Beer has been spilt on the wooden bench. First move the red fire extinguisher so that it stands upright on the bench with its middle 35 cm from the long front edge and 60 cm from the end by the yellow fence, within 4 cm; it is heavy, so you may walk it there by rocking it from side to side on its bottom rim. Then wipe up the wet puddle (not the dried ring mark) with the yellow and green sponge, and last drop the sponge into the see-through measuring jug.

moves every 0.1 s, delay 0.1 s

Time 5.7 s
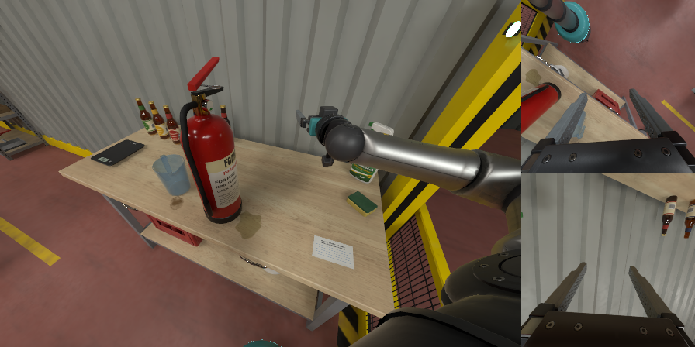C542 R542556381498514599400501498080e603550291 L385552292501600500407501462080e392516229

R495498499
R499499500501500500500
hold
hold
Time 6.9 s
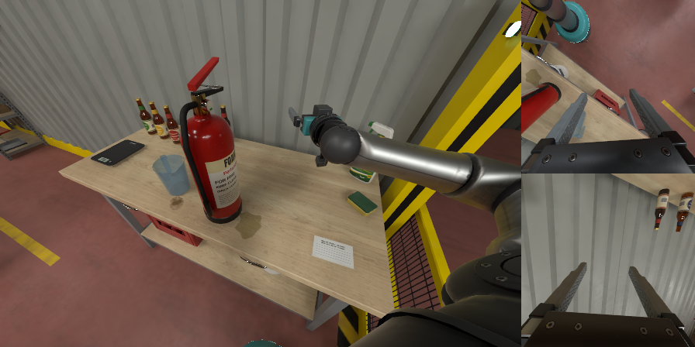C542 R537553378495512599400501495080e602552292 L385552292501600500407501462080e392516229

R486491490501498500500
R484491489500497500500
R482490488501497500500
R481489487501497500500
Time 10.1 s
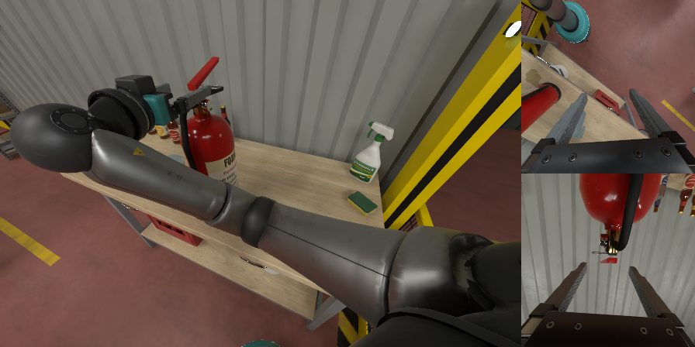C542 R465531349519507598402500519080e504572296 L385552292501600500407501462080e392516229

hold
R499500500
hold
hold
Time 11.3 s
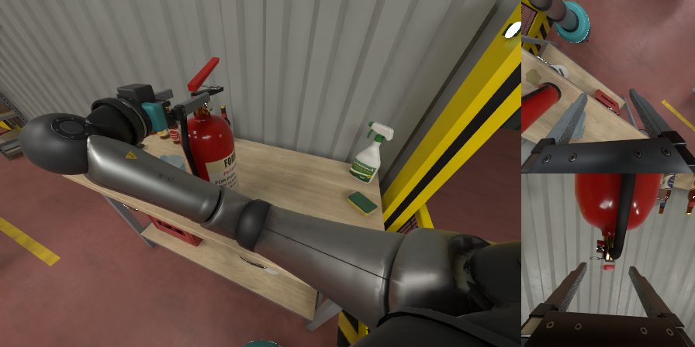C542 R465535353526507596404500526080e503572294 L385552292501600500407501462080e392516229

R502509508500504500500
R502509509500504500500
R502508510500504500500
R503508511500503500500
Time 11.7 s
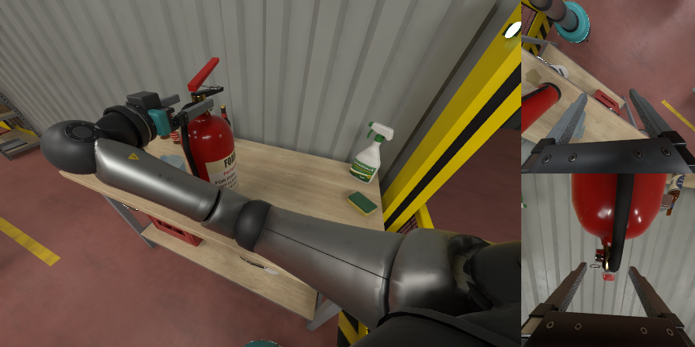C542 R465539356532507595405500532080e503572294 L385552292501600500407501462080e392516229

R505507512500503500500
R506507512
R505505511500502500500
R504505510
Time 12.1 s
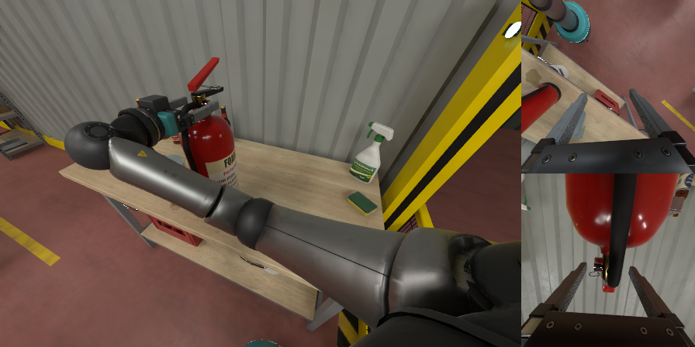C542 R468542362536507593407501536080e504572295 L385552292501600500407501462080e392516229

R504503509500501500500
R504502508500501500500
R503501506500501500500
R502501503
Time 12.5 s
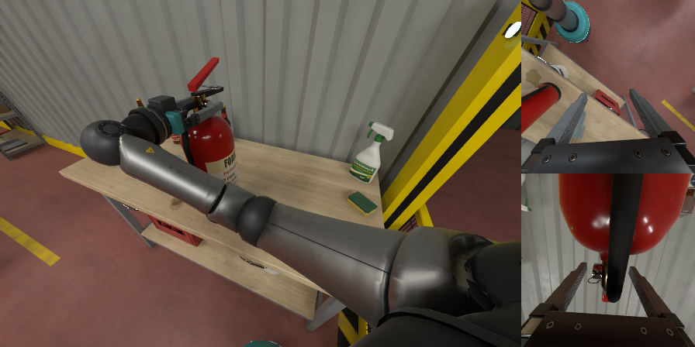C542 R469543365537507592407501537080e504572296 L385552292501600500407501462080e392516229

hold
hold
R500500500500500500460
R500500500500500500460
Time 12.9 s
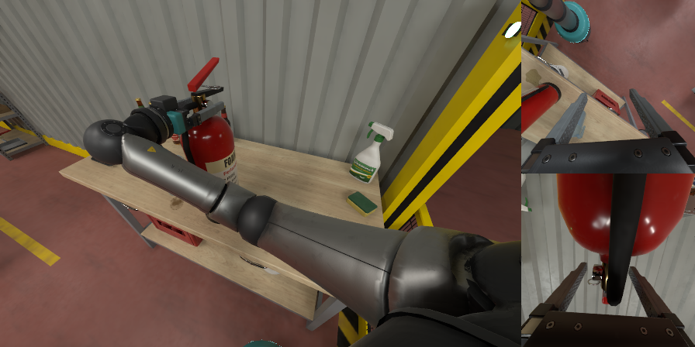C542 R469543365537507592407500538079e505572296 L385552292501600500407501462080e392516229

R500500500500500500460
R500500500500500500460
R500500500500500500460
R499500501500500500460
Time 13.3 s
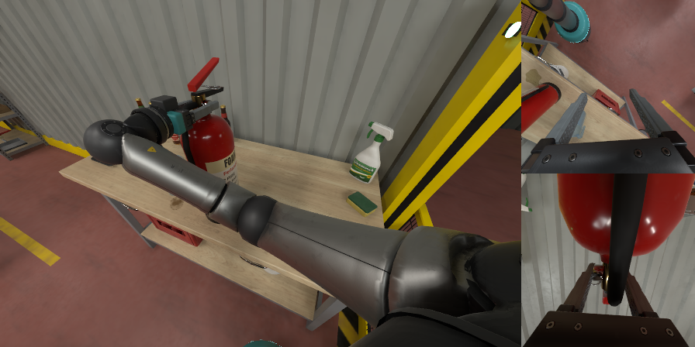C542 R470543365538507592407500538047e505572296 L385552292501600500407501462080e392516229

R499500501500500500490
R499500501500500500490
R499500501500500500490
hold
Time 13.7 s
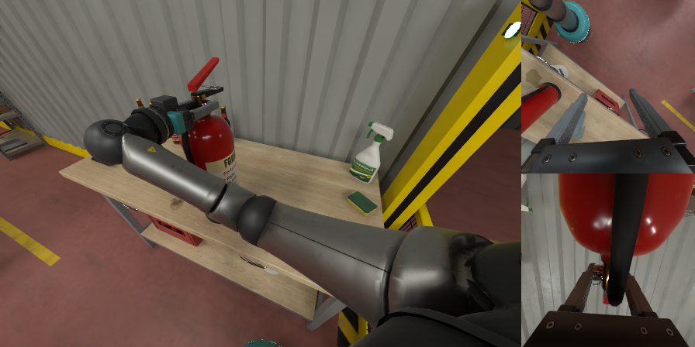C542 R470543365538507592407500538047e505572296 L385552292501600500407501462080e392516229

hold
hold
hold
R497500502
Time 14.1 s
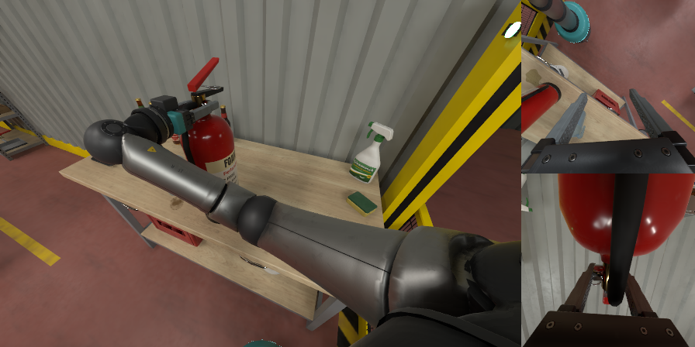C542 R470543365538507592407500538047e504572296 L385552292501600500407501462080e392516229

R496499504499500499500
R492498507498500498500
R489498510497500497500
R487497512497500496500
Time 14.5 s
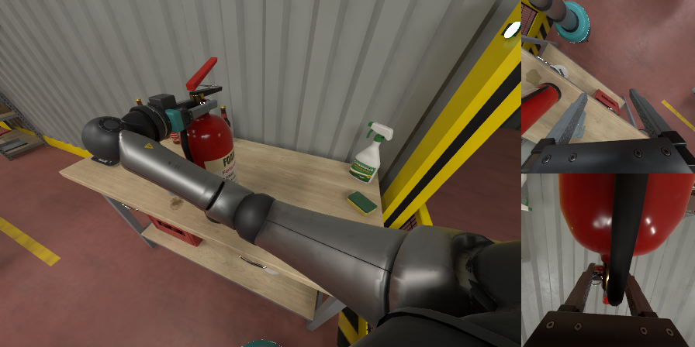C542 R468543367538508592408502538047e503571296 L385552292501600500407501462080e392516229

R486497513497499496500
R486498513497499496500
R487498512497498497500
R490498509498497497500
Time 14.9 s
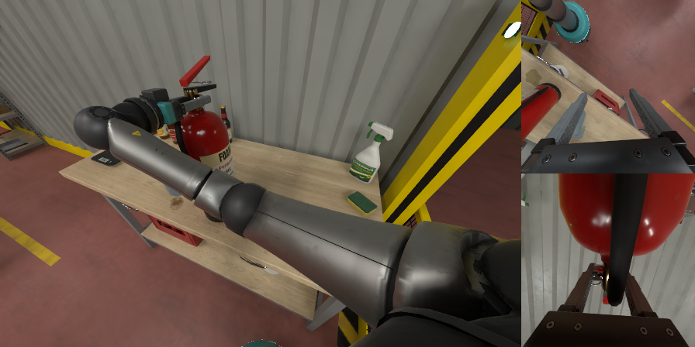C542 R463542372539510591408509538047e498563297 L385552292501600500407501462080e392516229

R493498507499495498500
R496499506499493499500
R497499505500491499500
R497499504500489499500
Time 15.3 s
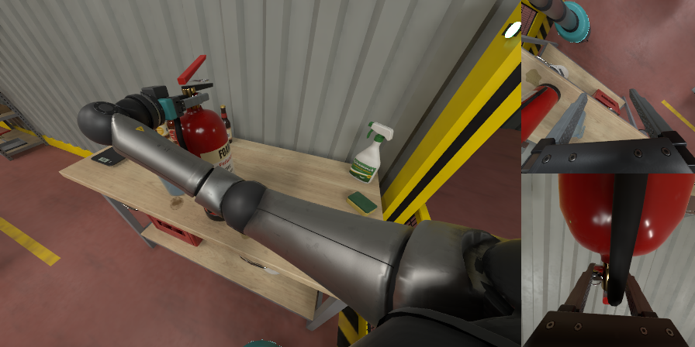C542 R461542374531511594405511530047e500565298 L384552292501600500407501462080e392516229

R497499504500488499500
R497499505500488499500
R497499505501488499500
R497499504501487499500e520511507
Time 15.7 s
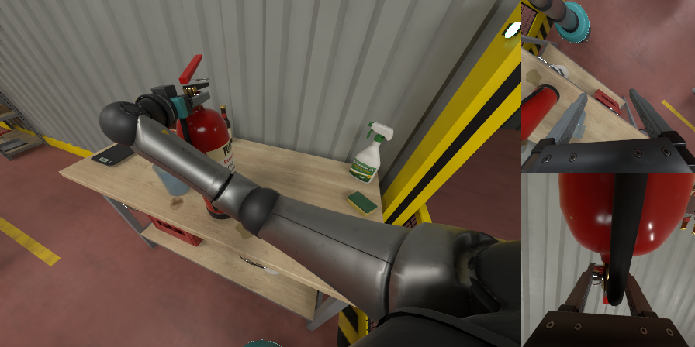C542 R461542376516512598402511515047e505570299 L384552292501600500407501462080e392516229

R497499504501486499500
R496499505501486499500
R496499505501486499500
R495499504502486499500
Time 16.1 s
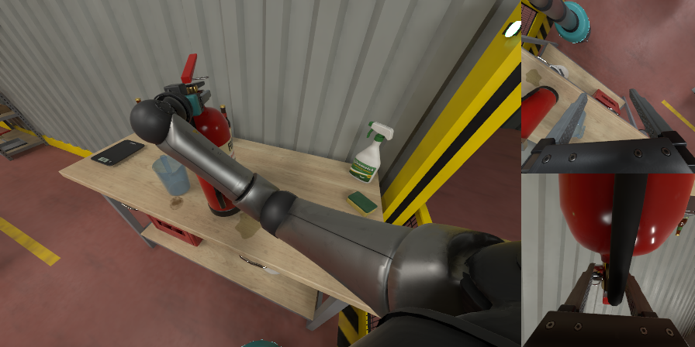C542 R461542378493513599401510492047e516575302 L385552292501600500407501462080e392516229

R495499503502487499500
R495499503502488499500
R495499503502488499500
R495499502502490499500
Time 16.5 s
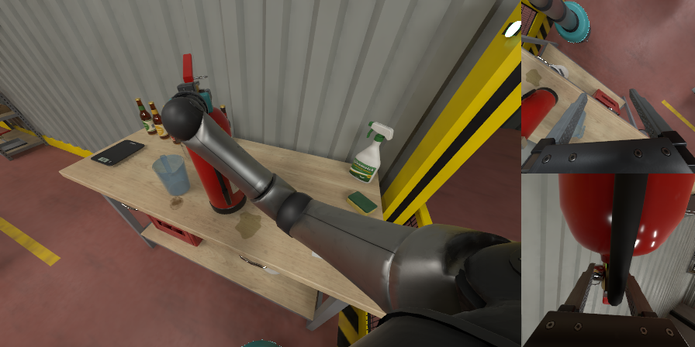C542 R460542379475512596404510474047e524577303 L385552292501600500407501462080e392516229

R496499502502491499500
R498499501502493500500
R501499501502495501500
R505499500502497502500
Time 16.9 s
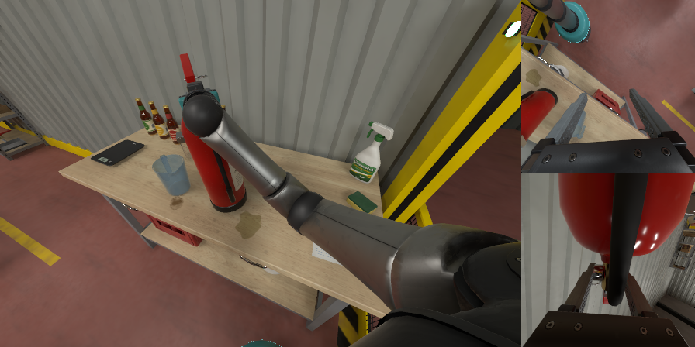C542 R461542380466512593407509465047e529578304 L384552292501600500407501462080e392516229

R508500500502497502500
R511500500502498503500
R512501500502499503500
R512501501502500503500
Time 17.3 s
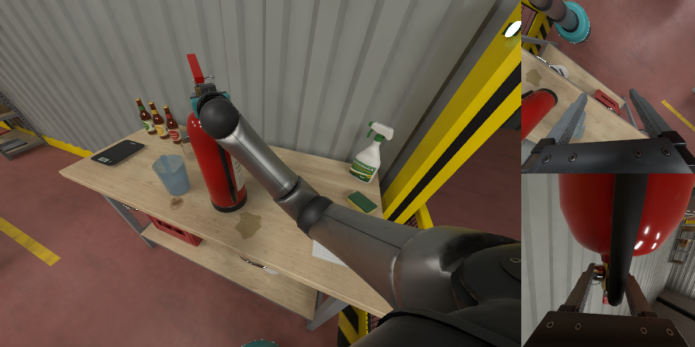C542 R466542380463510593407504463047e535581303 L384552292501600500407501462080e391516229

R510501501502500503500
R507501501501500502500e511503499
R504501502501500501500
hold
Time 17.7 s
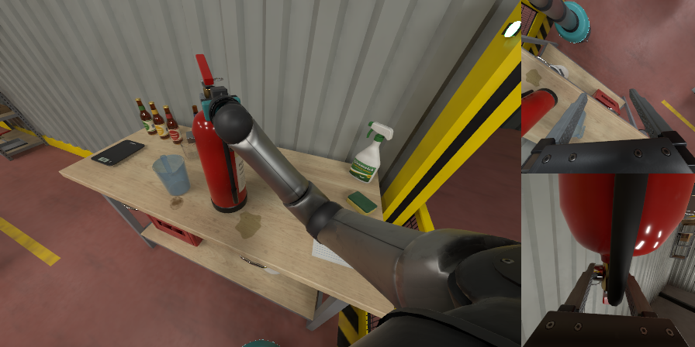C542 R471543379463508593407501463047e539583303 L385552293501600500407501462080e392516230

hold
hold
R502500502501500501500
R504500499501500502500
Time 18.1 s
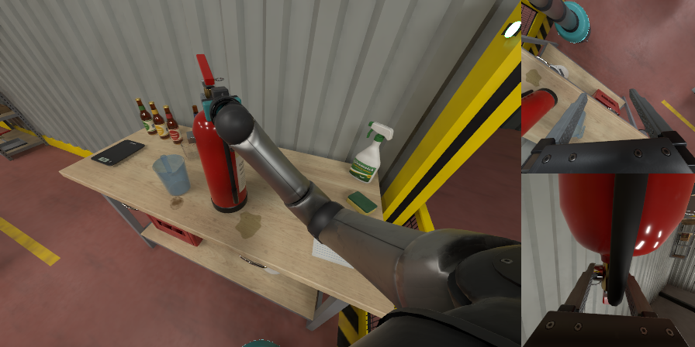C542 R471543379463507593407501463047e540583302 L385552292501600500407501462080e392516229

R508498500501500503500
R514497499501500505500
R520497499501500506500
R521497499500501506500
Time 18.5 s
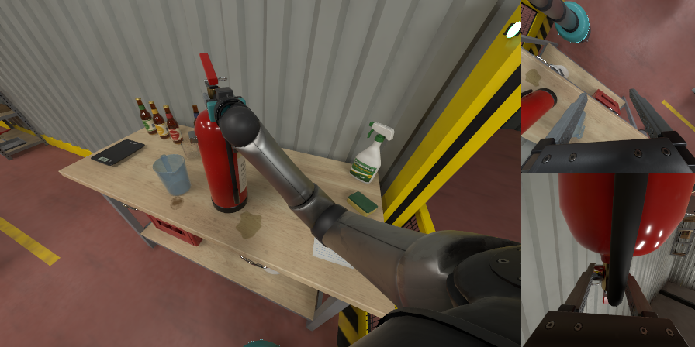C542 R474542378462505592407498462047e542584301 L385552292501600500407501462080e392516229

R520498500500501506500
R518498500500502505500
R516498500500504504500
R513499501500507503500
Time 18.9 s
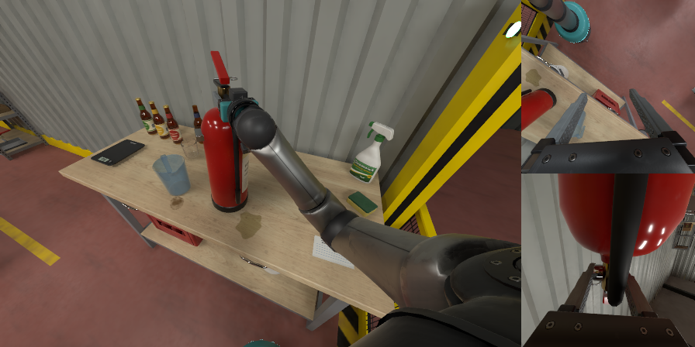C542 R480542377462503593408493463047e547586299 L385552292501600500407501462080e392516229

R509499503500509502500
R506499503500511501500
R507499503500512501500
R507499503500513501500
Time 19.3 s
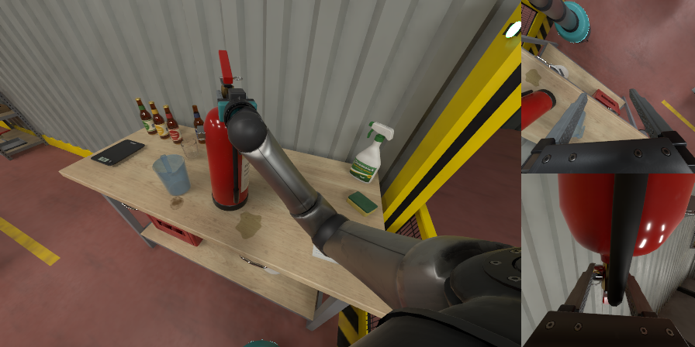C542 R483542378475502597403491476047e542587298 L385552292501600500407501462080e392516229

R508499503500514501500
R507499502501514501500
R507499502501514501500
R507499501500513501500e484495501
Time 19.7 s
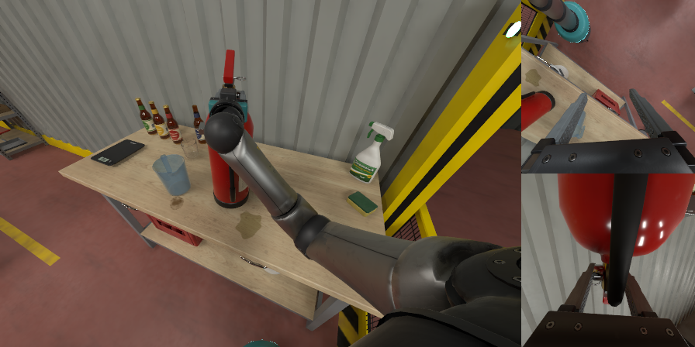C542 R484542380498502600400491498047e530586296 L385552292501600500407501462080e392516229

R507499500500512501500
R507499500500511500500
R504499501500509500500
R501500503500507499500
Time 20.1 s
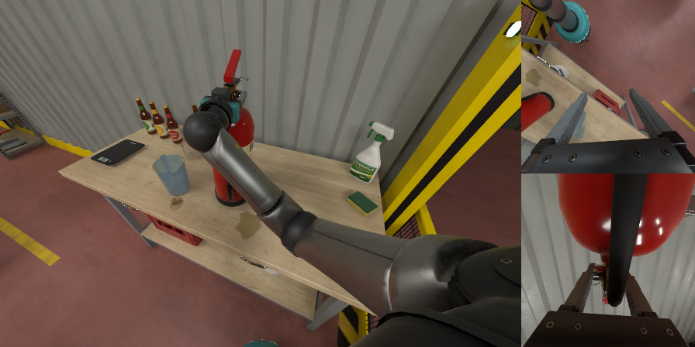C542 R486542380513502599401491513047e524584297 L385552292501600500407501462080e392516229

R497500505499505498500
R494500507498503497500
R492501508498501497500
R491501508498501497500
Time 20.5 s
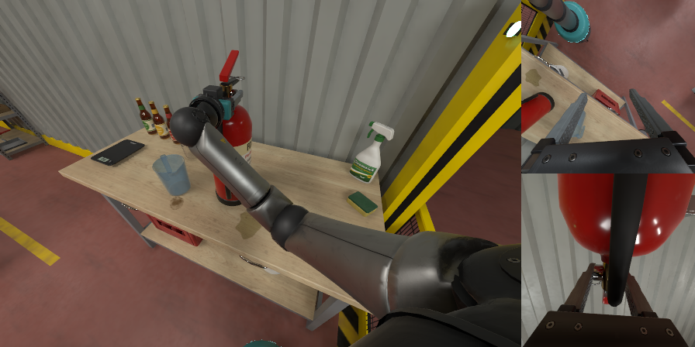C542 R482542383517505598402495517047e519580298 L385552292501600500407501462080e392516229

R491501508498501497500
R492501507498500497500
R496501505
R500501504499500499500
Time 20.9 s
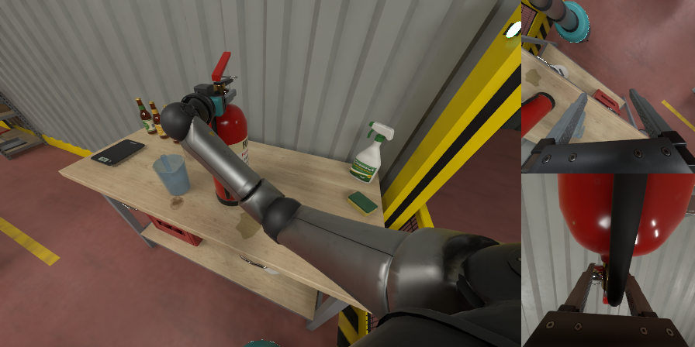C542 R477543386517506598402500517047e516577300 L385552292501600500407501462080e392516229

R502500504
hold
hold
R499500503
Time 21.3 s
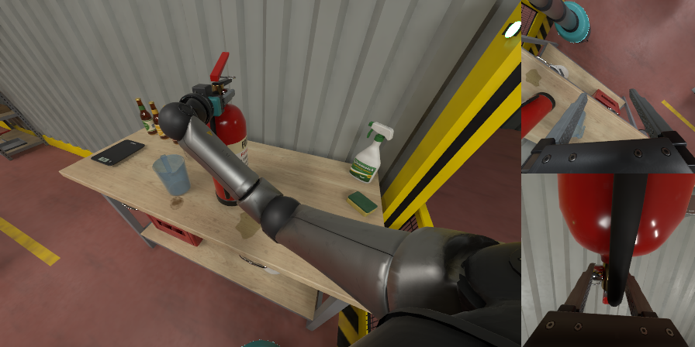C542 R477543387517506598402500517047e515576300 L385552292501600500407501462080e392516229

R496499503498500499500
R492499507497500498500
R488498510497500497500
R486498512496500496500
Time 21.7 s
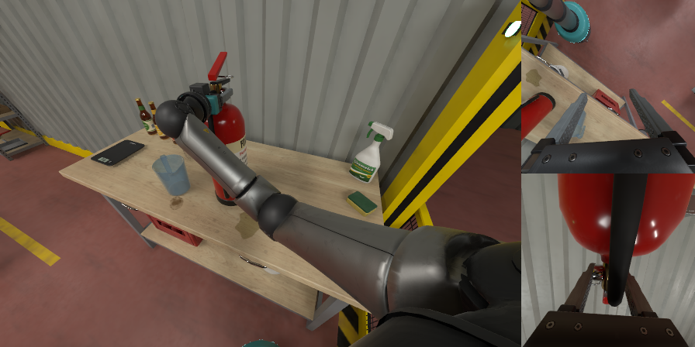C542 R474542388518508598402503518047e513574301 L385552292501600500407501462080e392516229

R486498513496500496500
R487498512496500496500
R488498510497499497500
R490498508497497497500
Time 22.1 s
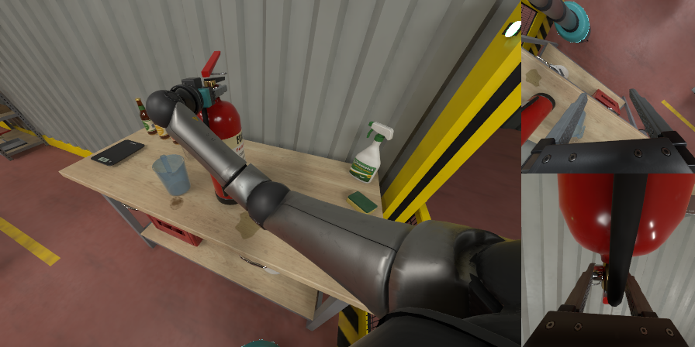C542 R469542393519511598402508518047e508567303 L385552292501600500407501462080e392516229

R493499507498495498500
R495499506499492499500
R497499504499491499500
R497499504500489499500
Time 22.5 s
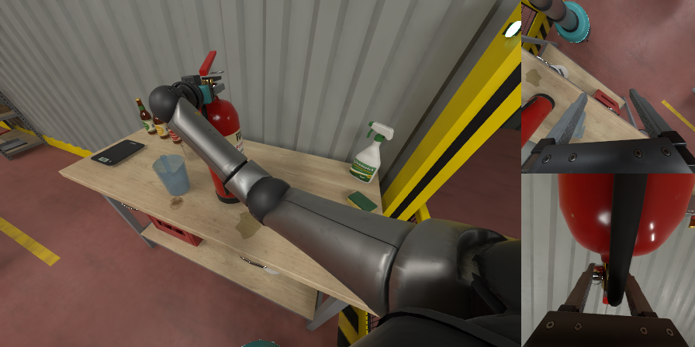C542 R468542395510513599401510508047e510568303 L385552292501600500407501462080e392516229

R498499504500488500500
R498499504500487500500
R498499504500487500500
R497499505501487500500e521505506
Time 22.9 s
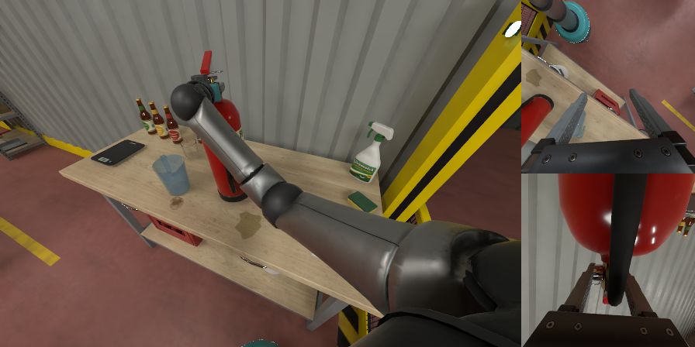C542 R467542396493514599401510492047e515571304 L385552292501600500407501462080e392516229

R497499505501486500500
R497499504501486500500
R496499504501487500500
R496499503502488500500
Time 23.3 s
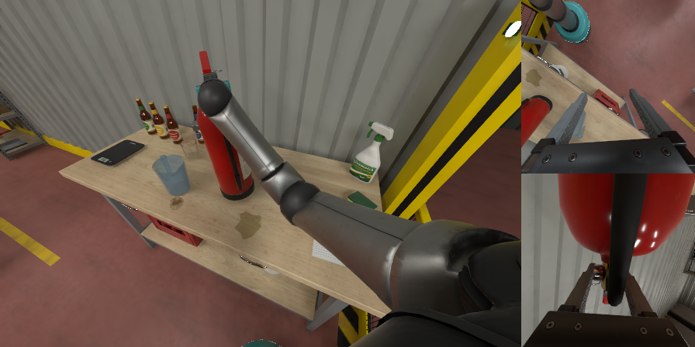C542 R467542398471514595405510470047e527573307 L384552292501600500407501462080e392516229

R496499503502489500500
R496499503501490500500
R496499503501491500500
R498499502502492501500
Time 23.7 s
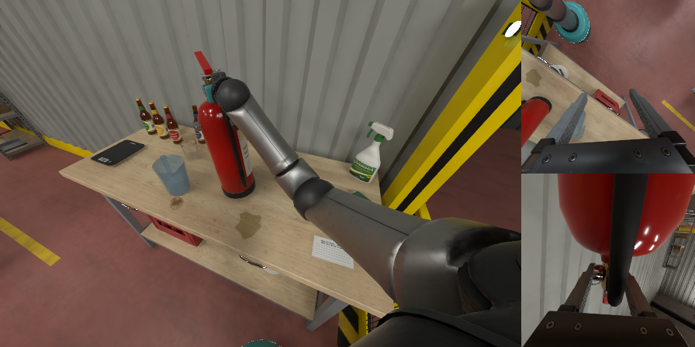C542 R466542399457514589411510455047e533573310 L384552292501600500407501462080e392516229

R502500501502494502500
R506500501502497503500
R509500501502498504500
R511501500502499504500
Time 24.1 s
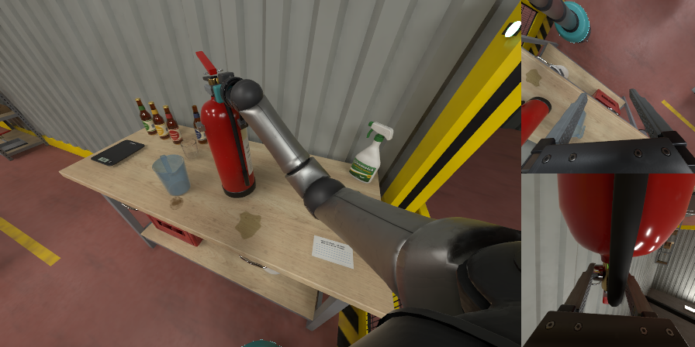C542 R470542399452512587413507451047e539574310 L384552292501600500407501462080e392516229

R512501500502499504500
R511502500502500504500
R510502501501500504500
R507502501501500503500
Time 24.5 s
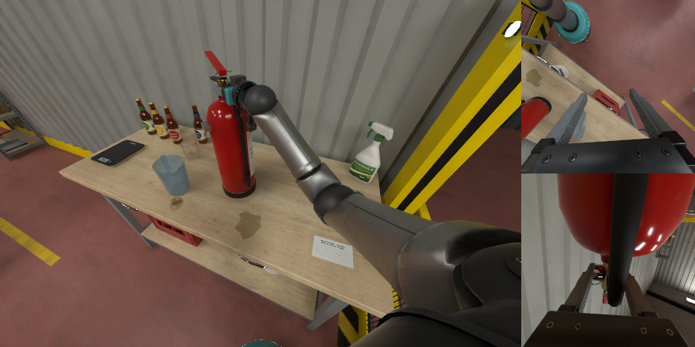C542 R476543399451509586413502450047e544577308 L384552292501600500407501462080e392516229

R504502502501500502500
R500502502
hold
hold
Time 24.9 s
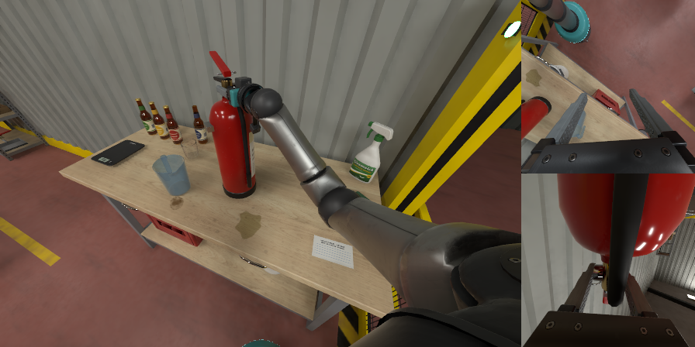C542 R478543398450508586413501450047e546578307 L385552293501600500407501462080e392516230

R503501501500500501500
R508501498500500502500
R511499498500500503500
R514498501499501504500
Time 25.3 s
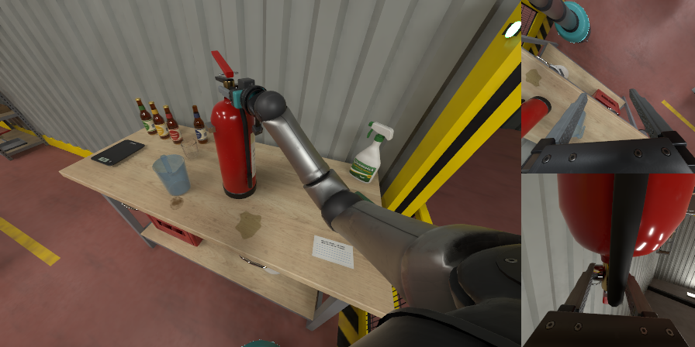C542 R480543397450506586414500450047e548579306 L385552292501600500407501462080e392516229

R519497503499501505500
R522497502499501506500
R521497502499502506500
R519498502499502505500
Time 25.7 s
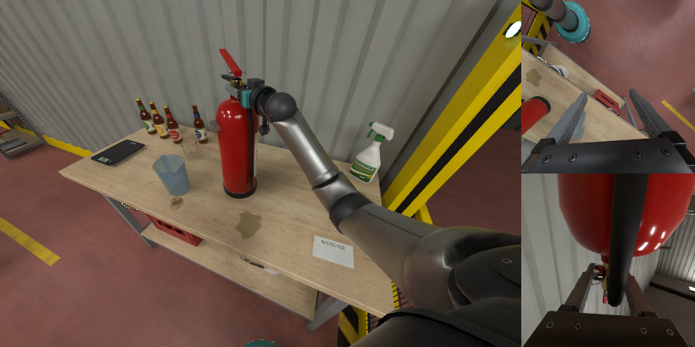C542 R486542397449503586414495449047e552580305 L385552292501600500407501462080e392516229

R516498502499504504500
R513499502499506503500
R510499503499509502500
R507499503499510501500
